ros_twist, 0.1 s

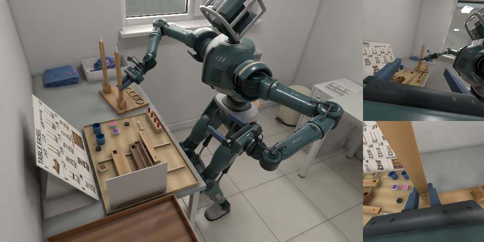R 516 -232 149, 85 18 -50, 21 -98 0, 23. L 302 380 303, 34 -93 14, -94 -35 0, 110. Base. Camera 779 981 876, -37 -70 -61, -90 42 6

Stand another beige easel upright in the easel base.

right_twist: {linear: {x: 0.001, y: 0.001, z: -0.017}, angular: {x: 0.00, y: 0.00, z: 0.00}}
right_gripper: {position: 0.000}
left_twist: {linear: {x: 0.000, y: 0.000, z: 0.000}, angular: {x: 0.00, y: 0.00, z: 0.00}}
left_gripper: {position: 0.110}
cmd_vel: {linear: {x: 0.000, y: 0.000}, angular: {z: 0.00}}
